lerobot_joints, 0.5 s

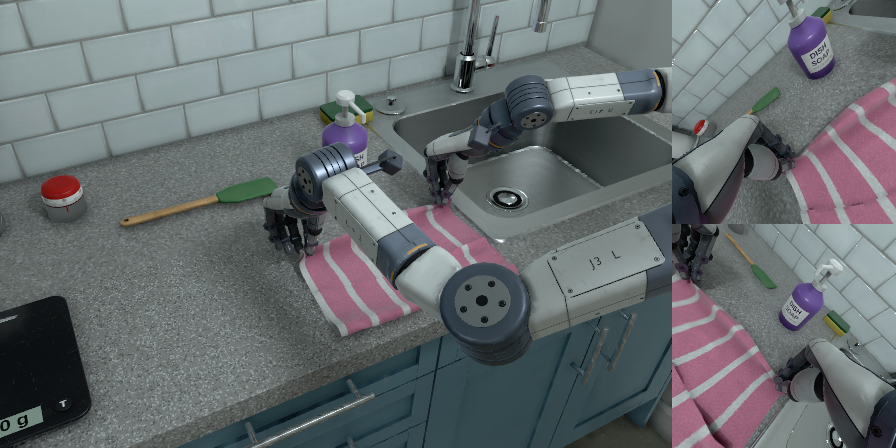R joints 73 -13 -87 53 -131 57 -127, 509 193 34, -6 7 -100, 92 39 -3, 0, tips 14 43 125, 21 49 125, 4 53 126, -12 47 121, -28 49 109. L joints 27 60 -16 75 64 -61 -6, 499 445 38, -2 1 -100, -100 0 2, 0, tips 17 -39 126, 23 -51 126, 5 -47 125, -13 -47 122, -27 -49 109. Torso joints 640. Camera -153 733 659, 69 -36 -63, -46 -89 1
{"right_j1.pos": 73.3, "right_j2.pos": -13.1, "right_j3.pos": -87.4, "right_j4.pos": 52.7, "right_j5.pos": -130.9, "right_j6.pos": 57.3, "right_j7.pos": -127.0, "right_grip.pos": 0, "right_thumb_x.pos": 13.5, "right_thumb_y.pos": 43.1, "right_thumb_z.pos": 124.8, "right_index_x.pos": 21.0, "right_index_y.pos": 48.9, "right_index_z.pos": 125.1, "right_middle_x.pos": 3.6, "right_middle_y.pos": 52.7, "right_middle_z.pos": 126.0, "right_ring_x.pos": -12.5, "right_ring_y.pos": 47.0, "right_ring_z.pos": 121.5, "right_little_x.pos": -27.6, "right_little_y.pos": 49.1, "right_little_z.pos": 109.1, "left_j1.pos": 27.4, "left_j2.pos": 60.1, "left_j3.pos": -15.7, "left_j4.pos": 74.8, "left_j5.pos": 64.0, "left_j6.pos": -60.6, "left_j7.pos": -6.4, "left_grip.pos": 0, "left_thumb_x.pos": 16.6, "left_thumb_y.pos": -39.2, "left_thumb_z.pos": 125.5, "left_index_x.pos": 23.1, "left_index_y.pos": -50.7, "left_index_z.pos": 125.7, "left_middle_x.pos": 4.8, "left_middle_y.pos": -47.3, "left_middle_z.pos": 125.5, "left_ring_x.pos": -12.6, "left_ring_y.pos": -47.3, "left_ring_z.pos": 121.9, "left_little_x.pos": -27.2, "left_little_y.pos": -49.2, "left_little_z.pos": 109.3, "t1.pos": 639.8}

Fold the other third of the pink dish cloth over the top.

{"right_j1.pos": 74.6, "right_j2.pos": -7.8, "right_j3.pos": -91.0, "right_j4.pos": 73.0, "right_j5.pos": -141.6, "right_j6.pos": 65.4, "right_j7.pos": -109.9, "right_grip.pos": 0, "right_thumb_x.pos": 17.2, "right_thumb_y.pos": 66.8, "right_thumb_z.pos": 114.6, "right_index_x.pos": 19.6, "right_index_y.pos": 36.6, "right_index_z.pos": 119.6, "right_middle_x.pos": 4.5, "right_middle_y.pos": 44.5, "right_middle_z.pos": 121.9, "right_ring_x.pos": -12.5, "right_ring_y.pos": 47.9, "right_ring_z.pos": 121.5, "right_little_x.pos": -27.5, "right_little_y.pos": 49.4, "right_little_z.pos": 109.1, "left_j1.pos": 3.5, "left_j2.pos": 72.3, "left_j3.pos": -3.6, "left_j4.pos": 89.0, "left_j5.pos": 71.8, "left_j6.pos": -47.2, "left_j7.pos": 0.4, "left_grip.pos": 0, "left_thumb_x.pos": 17.7, "left_thumb_y.pos": -65.4, "left_thumb_z.pos": 114.5, "left_index_x.pos": 19.6, "left_index_y.pos": -36.9, "left_index_z.pos": 120.3, "left_middle_x.pos": 4.7, "left_middle_y.pos": -41.6, "left_middle_z.pos": 122.5, "left_ring_x.pos": -12.6, "left_ring_y.pos": -48.1, "left_ring_z.pos": 121.8, "left_little_x.pos": -27.5, "left_little_y.pos": -49.5, "left_little_z.pos": 109.3, "t1.pos": 640.3}
